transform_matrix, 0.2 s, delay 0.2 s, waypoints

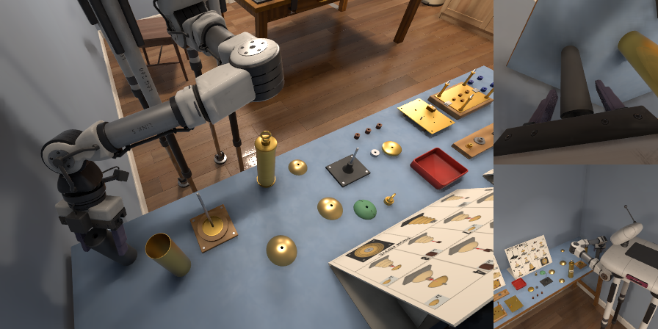R 575 -462 108, 33 -32 -89, 70 71 0, 72. Base. Camera 918 -294 618, -50 32 -81, 61 79 -7
matrix: -0.630 0.704 0.327 0.575 0.625 0.710 -0.323 -0.462 -0.460 0.001 -0.888 0.108; gripper: 0.072
base: 0.000 0.000 0.000

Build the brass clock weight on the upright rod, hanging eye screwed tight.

matrix: -0.630 0.704 0.328 0.576 0.624 0.710 -0.326 -0.462 -0.463 -0.001 -0.887 0.108; gripper: 0.067
